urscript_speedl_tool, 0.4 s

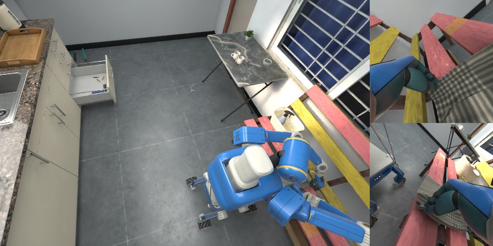R 916 1329 239, 0 100 -2, -9 2 100, 0, tips 14 36 126, 21 47 124, 4 47 125. L 1114 1330 292, 1 100 -2, -41 2 91, 0, tips 15 -39 125, 22 -51 126, 4 -49 126. Base. Camera 1683, 5 84 54, 100 -6 0

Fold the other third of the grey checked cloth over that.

speedl(in_tool([0.003, 0.011, -0.017, 0.03, 0.02, -0.01]), a=5) # right
rq_move(255) # right
set_thumb([0.000, 0.000, 0.000]) # right
set_index([0.000, 0.000, 0.000]) # right
set_middle([0.000, 0.000, 0.000]) # right
speedl(in_tool([-0.001, 0.011, -0.018, 0.01, 0.01, 0.00]), a=5) # left
rq_move(255) # left
set_thumb([0.000, 0.000, 0.000]) # left
set_index([0.000, 0.000, 0.000]) # left
set_middle([0.000, 0.000, 0.000]) # left
set_base([0.000, 0.000, 0.000])
